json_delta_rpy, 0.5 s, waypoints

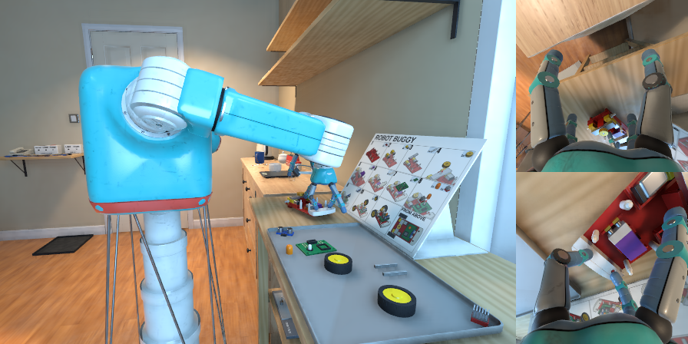R 491 -17 851, 0 -1 -100, 98 18 0, 40, tips 0 -26 122, 92 0 111, 0 27 123, -93 0 111. L 550 258 913, 0 0 -100, 96 27 0, 126, tips 0 73 123, 72 0 123, 0 -73 123, -72 0 123. Base. Camera 63 -761 1111, 27 95 -17, 96 -27 -1

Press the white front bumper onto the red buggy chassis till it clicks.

{"right": {"position": {"x": -0.5, "y": 0.2, "z": -13.9}, "rotation": {"roll": 0.1, "pitch": 0.1, "yaw": -0.1}, "thumb": {"thumb_x": 0.0, "thumb_y": -1.6, "thumb_z": 2.4}, "index": {"index_x": 0.3, "index_y": 0.0, "index_z": -0.2}, "middle": {"middle_x": 0.0, "middle_y": -1.4, "middle_z": 1.0}, "ring": {"ring_x": 0.1, "ring_y": 0.0, "ring_z": 0.1}}, "left": {"position": {"x": 0.9, "y": 0.2, "z": -0.7}, "rotation": {"roll": 0.0, "pitch": 0.1, "yaw": 0.0}, "thumb": {"thumb_x": 0.0, "thumb_y": 0.4, "thumb_z": -0.6}, "index": {"index_x": 0.2, "index_y": 0.0, "index_z": -0.2}, "middle": {"middle_x": 0.0, "middle_y": 0.0, "middle_z": 0.1}, "ring": {"ring_x": -0.4, "ring_y": 0.0, "ring_z": -0.1}}}
